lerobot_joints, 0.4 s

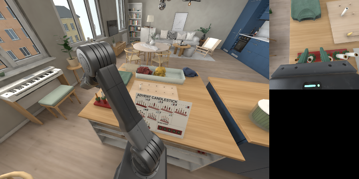R joints -62 43 82 -40 47 -91, 478 461 233, 53 -1 -85, -2 -100 0, 40. Torso joints 544. Base. Head 15 40. Camera -88 24 755, 74 19 -64, 25 -97 0
{"j1.pos": -62.2, "j2.pos": 42.8, "j3.pos": 81.5, "j4.pos": -39.7, "j5.pos": 47.5, "j6.pos": -91.4, "grip.pos": 36, "t1.pos": 543.7, "forward.pos": 0.0, "left.pos": 0.0, "turn_left.pos": 0.0, "pan.pos": 14.7, "tilt.pos": 40.1}

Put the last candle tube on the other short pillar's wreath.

{"j1.pos": -52.4, "j2.pos": 43.7, "j3.pos": 82.6, "j4.pos": -41.0, "j5.pos": 42.0, "j6.pos": -95.8, "grip.pos": 36, "t1.pos": 543.7, "forward.pos": -0.1, "left.pos": 0.0, "turn_left.pos": 0.0, "pan.pos": 14.5, "tilt.pos": 40.1}
